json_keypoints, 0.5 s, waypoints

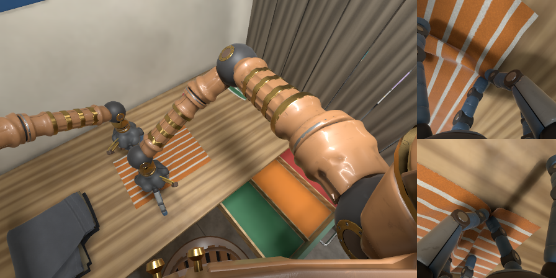R 471 118 855, 0 0 -100, -10 99 0, 0, tips 0 -8 179, 123 0 174, 0 12 180, -124 0 174. L 691 200 855, 0 1 -100, -11 99 1, 0, tips 0 9 180, 119 0 176, 0 -10 180, -120 0 175. Base. Head -15 57. Camera 107 -15 1739, 52 -14 -84, -26 -97 0
{"right": {"points": [470.3, 118.3, 975.2, 471.6, 108.0, 855.3, 469.5, 127.9, 855.2], "thumb": [0.0, -7.6, 179.4], "index": [122.8, 0.0, 173.5], "middle": [-0.1, 11.7, 180.0], "ring": [-123.7, 0.0, 173.6]}, "left": {"points": [691.0, 199.4, 974.8, 690.2, 210.2, 854.9, 692.4, 190.3, 854.8], "thumb": [0.0, 9.3, 179.9], "index": [119.3, 0.2, 175.7], "middle": [-0.1, -9.8, 180.3], "ring": [-119.8, -0.2, 174.8]}, "base": [0.0, 0.0, 0.000], "head": [-0.261, 0.995]}

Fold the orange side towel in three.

{"right": {"points": [470.4, 119.3, 1001.2, 471.4, 108.9, 881.2, 469.4, 128.8, 881.1], "thumb": [0.0, 2.3, 173.6], "index": [115.8, 0.0, 177.5], "middle": [0.0, -4.1, 171.1], "ring": [-116.5, 0.0, 177.0]}, "left": {"points": [689.6, 198.9, 1000.9, 688.6, 209.7, 881.0, 690.8, 189.8, 880.9], "thumb": [0.0, -1.1, 174.2], "index": [116.3, 0.2, 176.7], "middle": [0.1, 6.0, 171.3], "ring": [-115.8, -0.2, 177.4]}, "base": [-0.1, -0.1, 0.000]}
